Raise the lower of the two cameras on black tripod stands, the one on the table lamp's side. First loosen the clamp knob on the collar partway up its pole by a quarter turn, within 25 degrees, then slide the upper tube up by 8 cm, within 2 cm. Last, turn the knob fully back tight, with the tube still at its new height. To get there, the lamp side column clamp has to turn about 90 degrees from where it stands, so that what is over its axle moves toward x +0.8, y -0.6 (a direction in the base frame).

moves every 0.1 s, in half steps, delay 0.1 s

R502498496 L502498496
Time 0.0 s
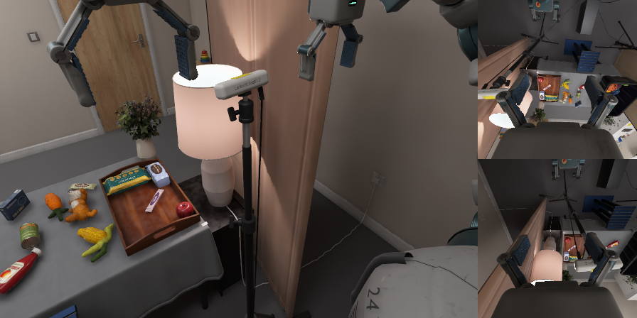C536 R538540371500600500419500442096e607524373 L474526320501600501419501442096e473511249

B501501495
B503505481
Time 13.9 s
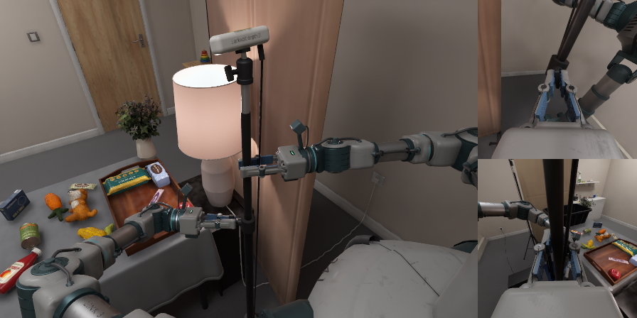C536 R500597377401501485485500599019e634592381 L489644378600499493493464407009e418610311

R505496495500500500529 L505496497502500500521
hold
hold
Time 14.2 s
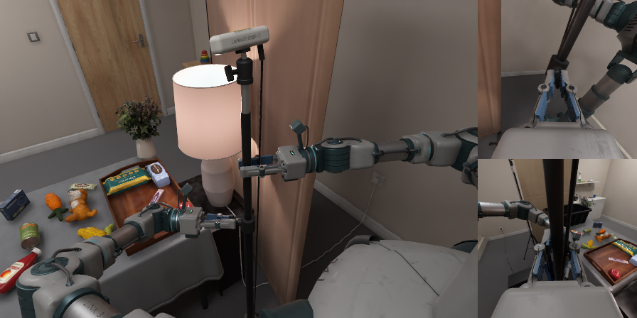C536 R500597377401501485485500599020e634592381 L489644378600500493493464407010e418610311

L503498496
hold
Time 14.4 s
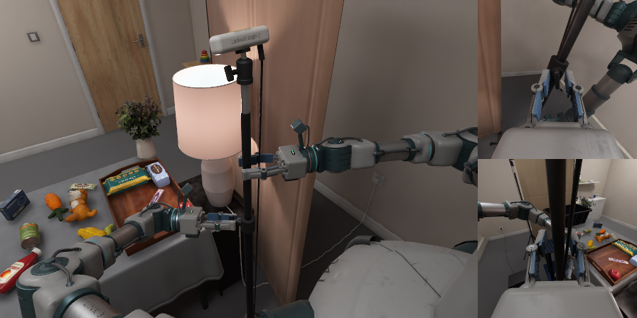C536 R501596377401501485485500599048e634592381 L489644378600500493493465407031e418610311

hold
R504500501500500500519 L498496498500500500513
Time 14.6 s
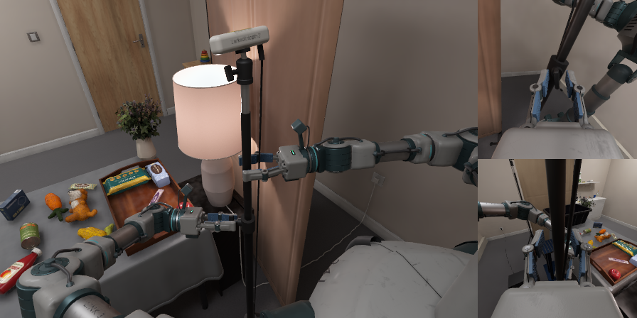C536 R501596377401501485485500599048e634592381 L489644378600500493493465407031e418610311

R514498500 L490496498
R532498503500500500530 L476496500502500500532
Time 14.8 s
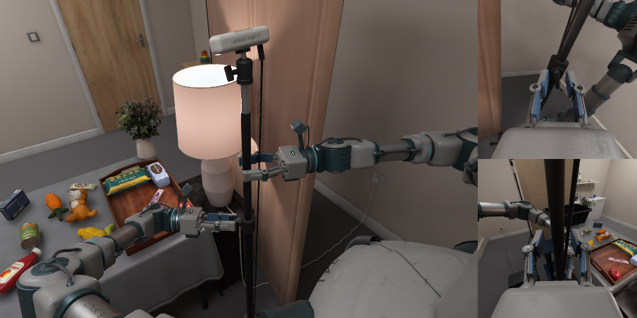C536 R501597377401501485485500599052e634592381 L489644378600500493493465407035e418610311

R558498505 L453498502
R576498508500500500514 L437498502500500500540
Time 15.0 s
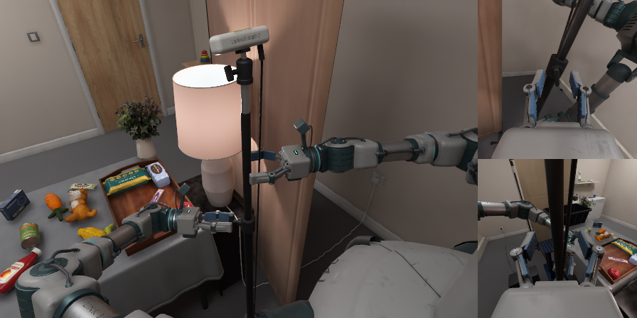C536 R504597378401501485485500599082e637592380 L486644378600500493493466406052e417610310

R582496509 L431496503500500500529
R578498509 L437496504500500500500
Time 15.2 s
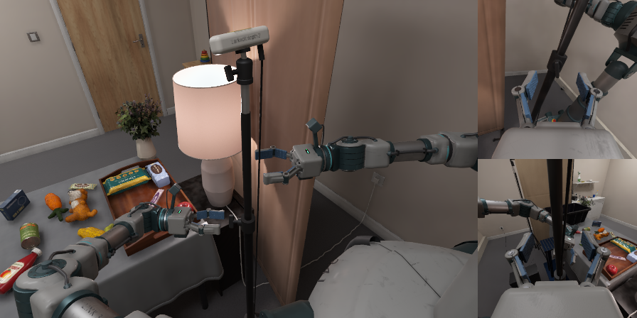C536 R512597379401501485485500599089e644591376 L479644379600500493493466406076e417610310

R562498506 L449496502
R542498505500498500500 L465496500
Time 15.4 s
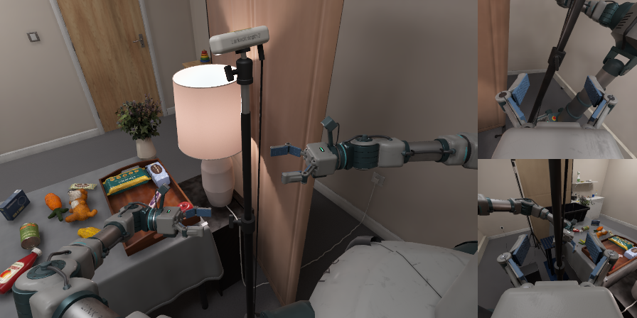C536 R520597380401501485485500599096e652589371 L471644379600500493494466406096e417610310

R520498501 L482496499
hold
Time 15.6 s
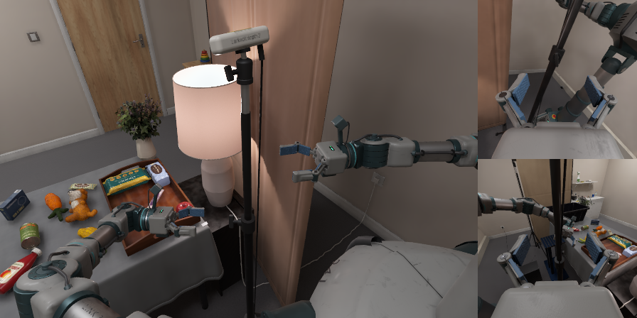C536 R525597381401500485485500599096e655589368 L467644380600500493494466406096e417610310

hold
L502496498
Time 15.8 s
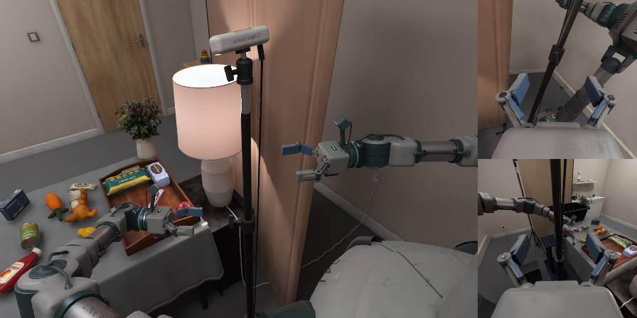C536 R525597381401500485485500599096e656589368 L467644380600500493493466406096e417610310

hold
hold
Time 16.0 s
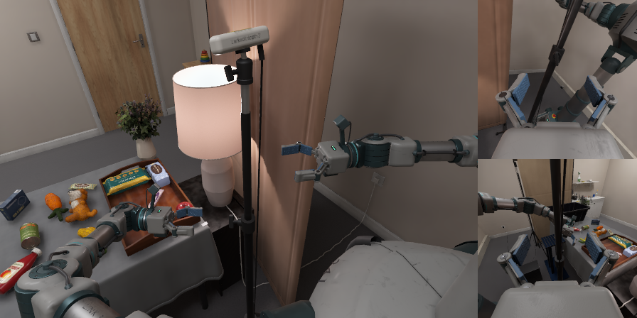C536 R525597381401501485485500599096e656589368 L467644380600500493493465406096e417610310

hold
hold
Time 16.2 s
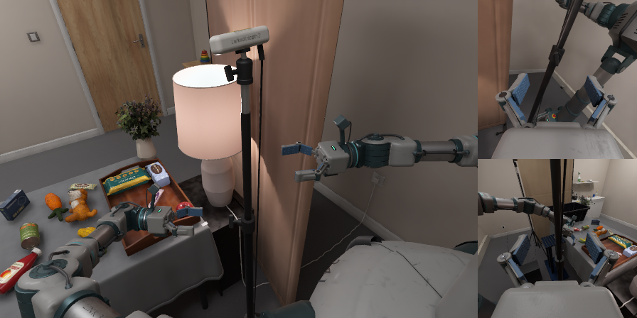C536 R525597381401501485485500599096e656589368 L467644380600500493493465406096e417610310

hold
hold
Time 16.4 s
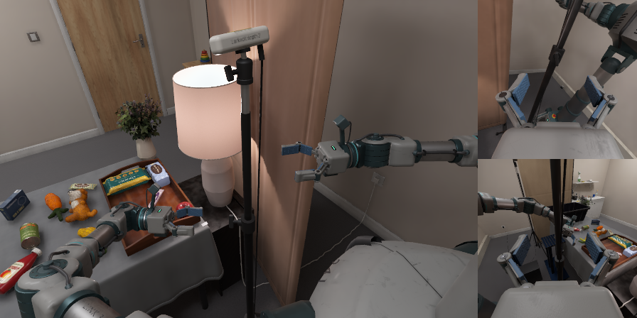C536 R525597381401501485485500599096e656589368 L467644380600500493493466406096e417610310

hold
hold
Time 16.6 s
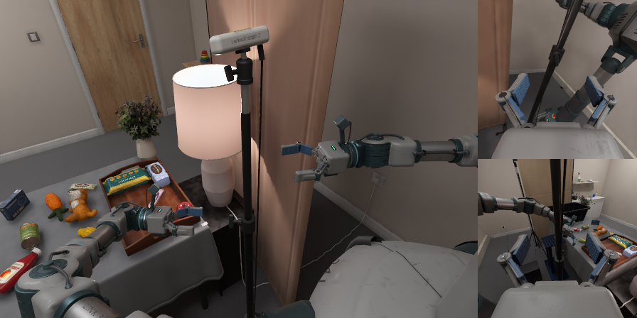C536 R525597381401501485485500599096e656589368 L467644380600500493493466406096e417610310

done
